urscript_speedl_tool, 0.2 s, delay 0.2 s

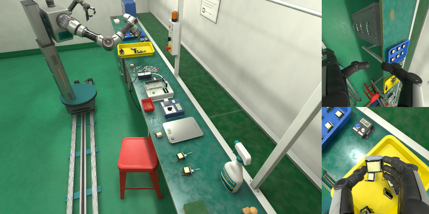R -259 736 1967, 25 86 45, 87 0 -49, 35, tips 0 -27 144, 23 25 146, 0 26 146, -23 25 146. L -836 667 2456, 57 82 4, 82 -57 6, 24, tips 0 22 129, 23 -98 134, 0 -20 130, -23 -102 130. Base. Camera 1639, 0 67 74, 100 0 0

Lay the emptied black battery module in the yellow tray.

speedl(in_tool([-0.023, 0.064, 0.192, -0.04, -0.65, 0.01]), a=5) # right
rq_move(214) # right
set_thumb([0.000, 0.000, 0.000]) # right
set_index([0.000, 0.000, 0.000]) # right
set_middle([0.000, 0.000, 0.000]) # right
set_ring([0.000, 0.000, 0.000]) # right
speedl(in_tool([0.000, 0.000, 0.000, 0.00, 0.00, 0.00]), a=5) # left
rq_move(207) # left
set_thumb([0.000, 0.000, 0.000]) # left
set_index([0.000, 0.000, 0.000]) # left
set_middle([0.000, 0.000, 0.000]) # left
set_ring([0.000, 0.000, 0.000]) # left
set_base([0.000, 0.000, 0.00])
